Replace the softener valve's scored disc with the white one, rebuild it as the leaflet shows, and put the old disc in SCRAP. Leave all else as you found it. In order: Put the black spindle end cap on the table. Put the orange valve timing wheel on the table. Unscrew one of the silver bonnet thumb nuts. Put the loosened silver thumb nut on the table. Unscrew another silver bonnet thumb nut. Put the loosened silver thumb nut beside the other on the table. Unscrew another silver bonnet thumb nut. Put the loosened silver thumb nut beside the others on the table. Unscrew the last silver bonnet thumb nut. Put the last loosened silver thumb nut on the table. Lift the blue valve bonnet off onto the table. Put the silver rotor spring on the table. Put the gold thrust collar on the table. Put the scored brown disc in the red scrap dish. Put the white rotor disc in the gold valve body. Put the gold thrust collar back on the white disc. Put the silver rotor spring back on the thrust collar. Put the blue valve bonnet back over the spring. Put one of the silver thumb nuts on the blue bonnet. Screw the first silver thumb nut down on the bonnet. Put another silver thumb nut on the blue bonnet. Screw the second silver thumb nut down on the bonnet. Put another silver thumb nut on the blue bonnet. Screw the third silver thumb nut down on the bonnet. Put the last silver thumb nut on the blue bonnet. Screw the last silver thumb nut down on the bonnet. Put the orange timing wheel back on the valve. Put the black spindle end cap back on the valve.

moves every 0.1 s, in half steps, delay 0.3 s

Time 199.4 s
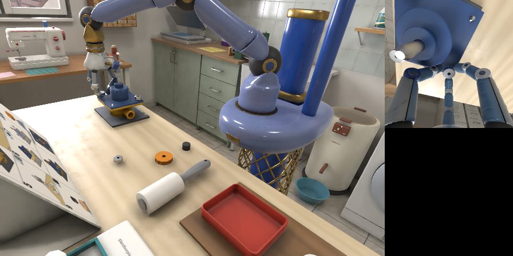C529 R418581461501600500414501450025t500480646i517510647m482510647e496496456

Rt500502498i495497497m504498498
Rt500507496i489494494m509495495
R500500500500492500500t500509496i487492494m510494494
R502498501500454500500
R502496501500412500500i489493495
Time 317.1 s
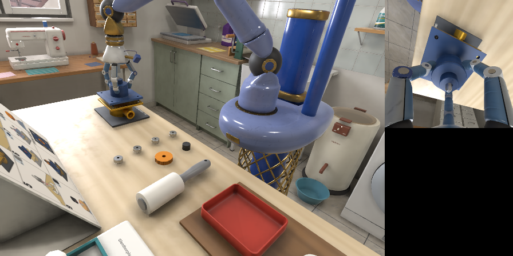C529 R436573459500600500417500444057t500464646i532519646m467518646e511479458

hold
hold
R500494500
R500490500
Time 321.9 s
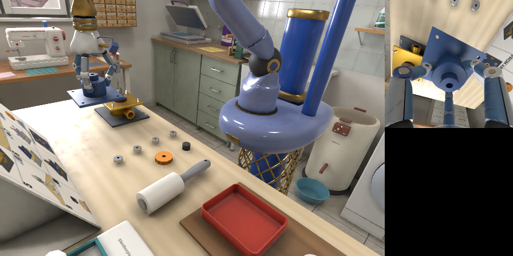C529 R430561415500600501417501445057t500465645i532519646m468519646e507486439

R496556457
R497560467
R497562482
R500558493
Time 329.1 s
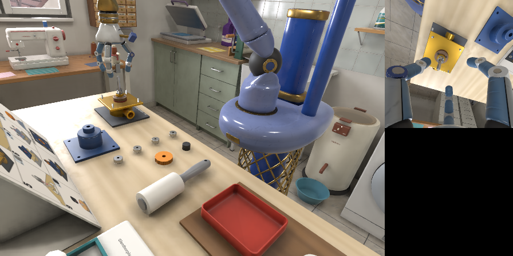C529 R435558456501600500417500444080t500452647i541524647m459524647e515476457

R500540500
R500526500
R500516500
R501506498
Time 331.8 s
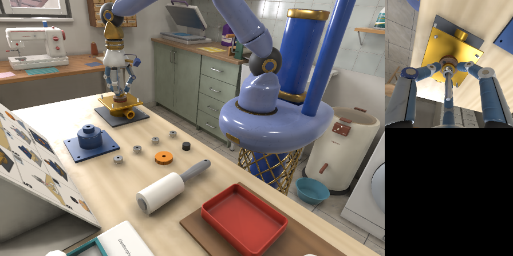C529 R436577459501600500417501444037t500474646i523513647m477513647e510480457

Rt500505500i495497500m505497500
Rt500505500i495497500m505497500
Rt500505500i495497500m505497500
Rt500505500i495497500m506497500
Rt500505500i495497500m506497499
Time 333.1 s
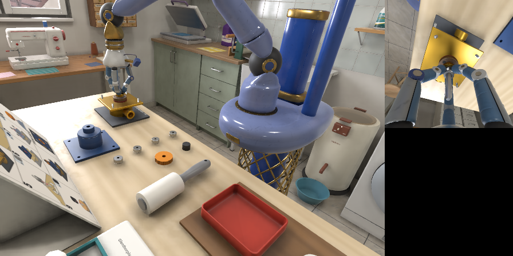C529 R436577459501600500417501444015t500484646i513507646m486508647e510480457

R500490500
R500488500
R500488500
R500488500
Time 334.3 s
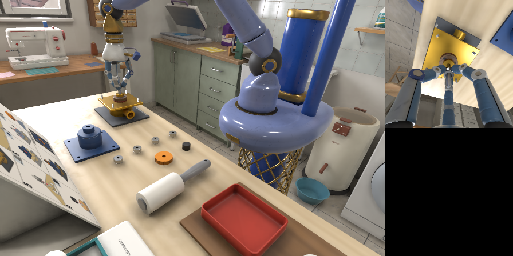C529 R436571459501600500417501444015t500484646i513507646m486508647e512479457

R500488500i489496494m511492493
R500488500
R500488500
R500488500
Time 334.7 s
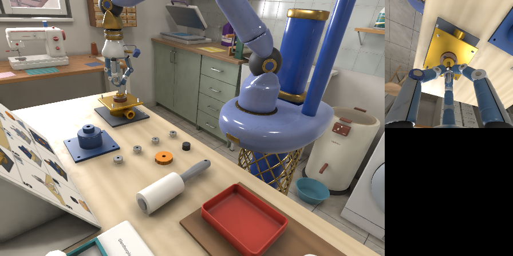C529 R436568459501600500417501444015t500484646i513507646m486508647e512478457

R500488500
R500488500
R500488500
R500488500
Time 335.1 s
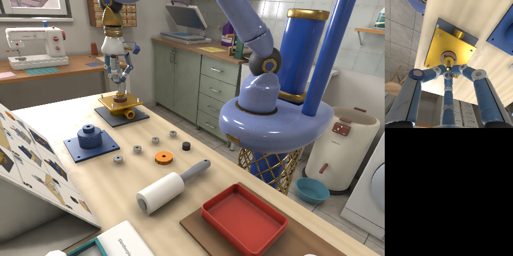C529 R436566459501600500417501444015t500484646i513507646m486507647e513478457

R500488500
R500488500
R500488500t500508496i491496496m512493494
R499488502
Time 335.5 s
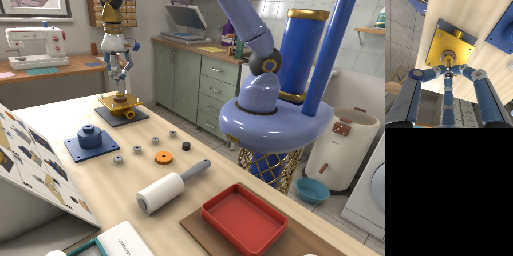C529 R436564459501600500417501444015t500484646i513507646m486507647e514477457

R499488502
R500488500
R501488498
R500488500
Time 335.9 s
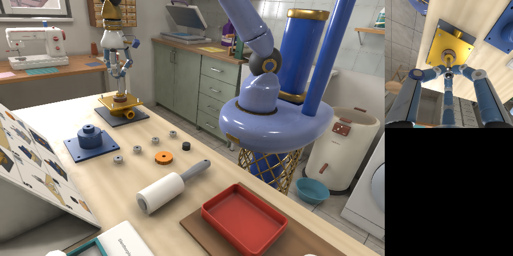C529 R436561459501600500417501444015t500485646i513508646m486507647e514477457

R500488500
R500490500
R500492500
R500496500
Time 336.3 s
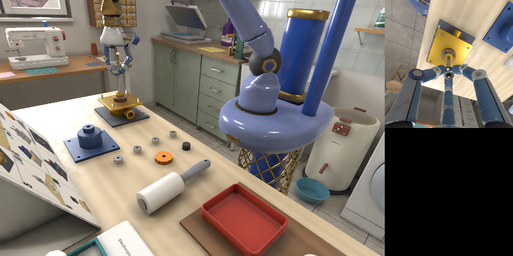C529 R436559459501600500417501444015t500485646i513508646m486507647e515476457

hold
hold
R507500497
R511500493
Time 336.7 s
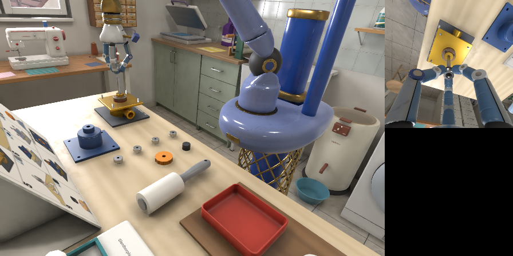C529 R436557459501600500417501444015t500485646i513508646m486507647e515476457

R523500486
R536500477
R548502469
R557502465500500500500
R562502461
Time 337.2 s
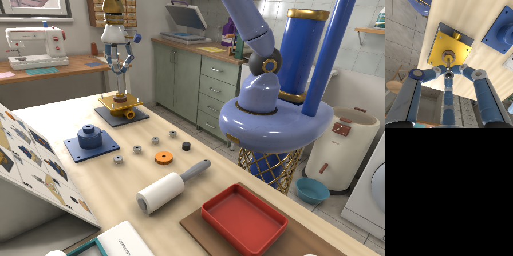C529 R439558457501600500417501444015t500485646i513508646m486507647e519473456

R567504457
R567514457
R565526461m513493493
R560538465
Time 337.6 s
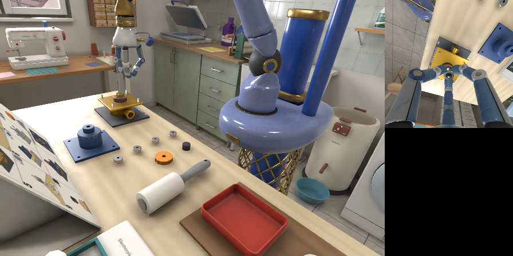C529 R452558449500600500417500444015t500485646i513508646m486507647e530467454

R554548468
R547556471
R539562475
R531568481
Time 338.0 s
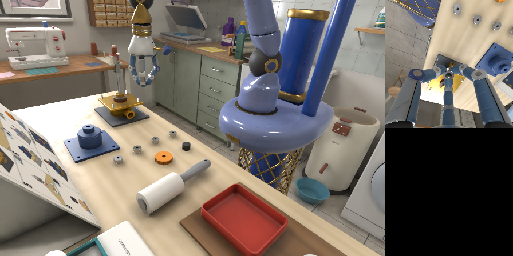C529 R465565441500600500417500445015t500485646i513508646m486508647e537464452

R520574487
R511574493
R504570498
R501560498
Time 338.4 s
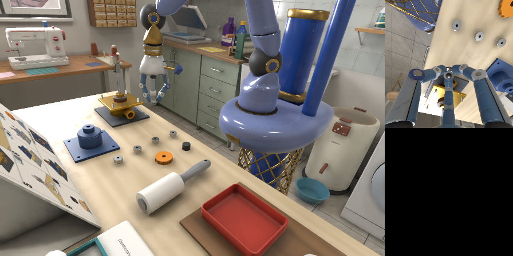C529 R473579436501600500417501444015t500485646i513508646m486508647e533466450

R500548500
R500532500
R501518503
hold
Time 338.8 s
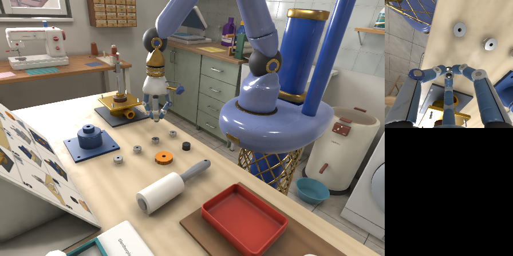C529 R474593435501600500417501444015t500485646i513508646m486508647e525470448

R500500500
hold
hold
R500500500
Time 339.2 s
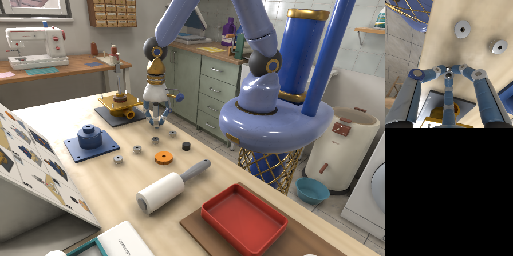C529 R474597435501600500417501444015t500485646i513508646m486508647e523471448

hold
R500502500
hold
R500502500
R502504501
hold
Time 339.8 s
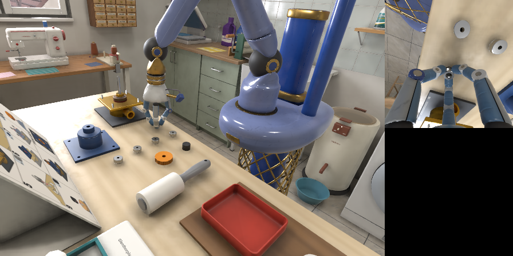C529 R474597435501600500417501444015t500485646i513508646m486508647e523471448

R500502500
R500502500
R500502500
R500502500
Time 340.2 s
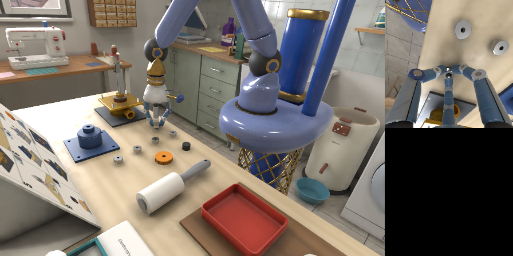C529 R474598435501600500417501444015t500485646i513508646m486508647e523471447

R500502500
R500502500
R500502500
R500502500t499507497i490497496m513493493
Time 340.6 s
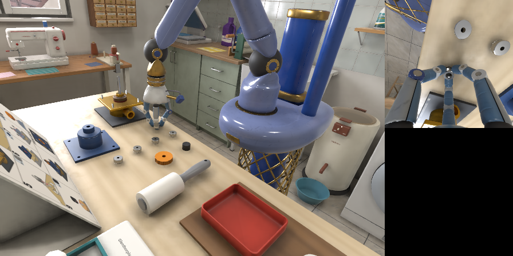C529 R474599435501600500417501444015t500485646i513508646m486508647e522472447

R500502500
R500504500
R500500500
hold
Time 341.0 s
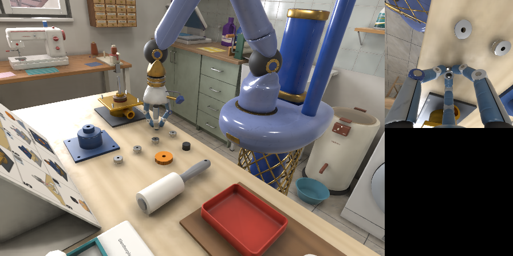C529 R474599435500600500417500444015t500485646i513508646m486508647e522472447

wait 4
Rt499506497i491497496m511494495
Rt500503499i496499499m505497498
Rt500499500i501500500m499500500
Ri501501500m499501500
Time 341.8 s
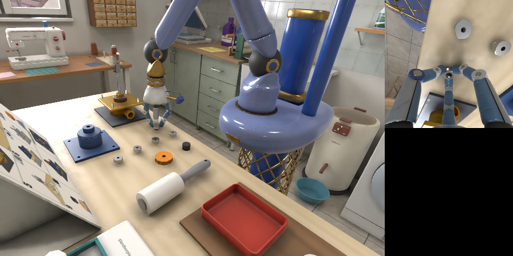C529 R474599435501600500417500444015t500485646i513508647m486508647e522472447

Rt500498500i502501500m499501500
Rt500498500i502502500m498501500
Rt500495500i504503500m496503500
Rt500490500i510506500m490506500
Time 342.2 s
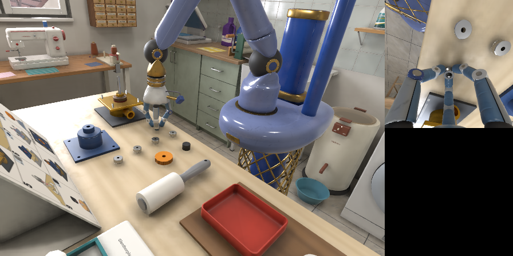C529 R474599435501600500417500444019t500482646i515508647m485509647e522472447

Rt500491500i512507499m488507499
Rt500493500i512507499m488507499
Rt500497500i505503500m495503500
Ri500500501m500500501
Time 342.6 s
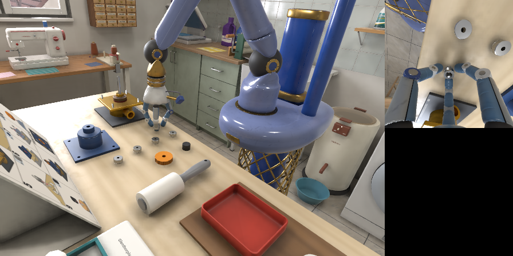C529 R474599435501600500417500444036t500474646i523513646m477513646e522472447

Ri497498501m503498501
hold
Rm503498500
Ri498499500
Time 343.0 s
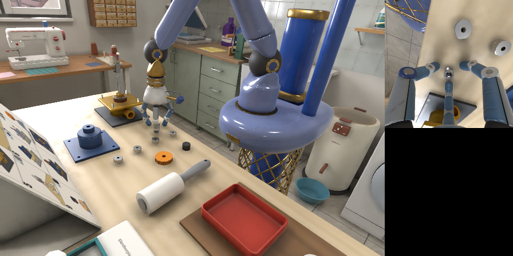C529 R474599435500600500417500444044t500471646i526515647m473515647e522472447

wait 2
R500496500m499500500
R500488500
R500478500
R500468500i501500500
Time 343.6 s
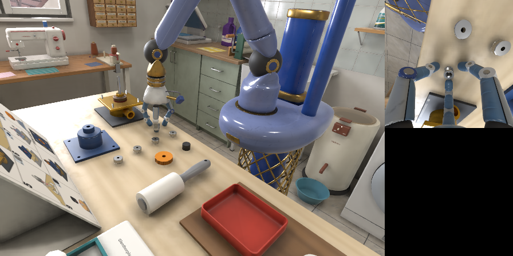C529 R474599435501600500417500444041t500471646i525514647m476514647e522472447

R500454500
R500444500
R499434502
R496426502
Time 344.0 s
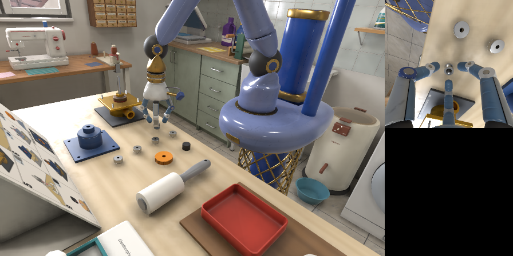C529 R474593435500600500417500444041t500471646i525514647m475514647e527469448

R489422507
R478424512
R467432519
R458438525
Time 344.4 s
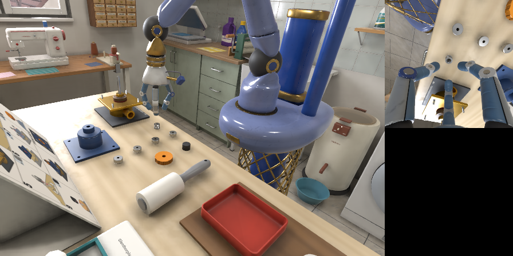C529 R473579436500600500417500444042t500471646i525514647m475514647e536464451

R452446531
R447452535
R440464538
R434476541
